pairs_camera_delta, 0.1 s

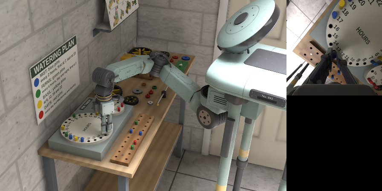R -163 139 1620, -2 86 51, -45 -46 76, 10. Base. Camera 1045, 2 -86 -51

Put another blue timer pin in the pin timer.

position x=+0 y=+3 z=+2 grip=-10 | base forward=+0 left=+0 turn_left=+0.0
